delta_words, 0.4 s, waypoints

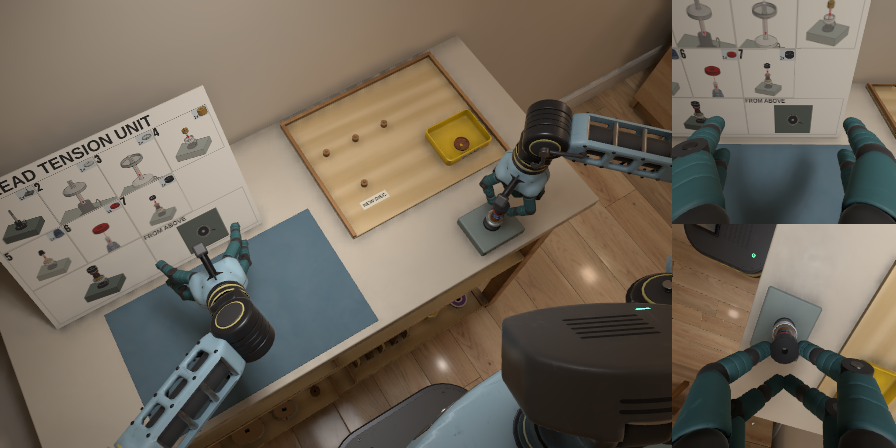R 310 962 492, 0 100 0, -80 0 60, 22, tips 18 -18 131, 19 20 131, -19 5 127, -19 -6 127. L -219 911 360, -42 57 71, 86 0 51, 112, tips 19 66 131, 19 -66 131, -19 -66 131, -19 66 131. Base. Camera 1062, 0 91 42, 100 0 0

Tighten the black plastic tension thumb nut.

R right 7 up 1 near 9 cw 32 close 14t500515495i500475489m500490495r500510495 L right 0
